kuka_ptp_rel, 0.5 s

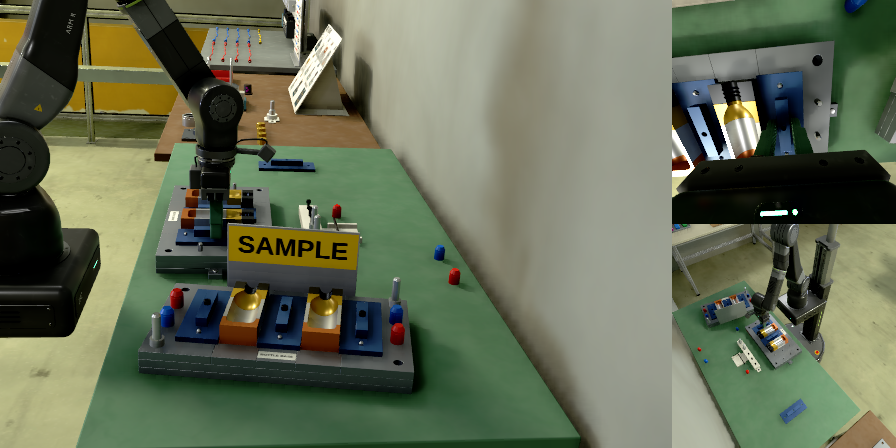R joints -21 29 118 0 33 21, 385 54 916, 0 0 -100, -1 -100 0, 21. Torso joints 487. Base. Camera 423 -1146 1412, 13 92 -37, 99 -12 6

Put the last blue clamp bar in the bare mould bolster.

PTP_REL {A1 0.08, A2 -2.60, A3 -0.62, A4 -0.01, A5 3.19, A6 -0.06}
GRIP(25.8)
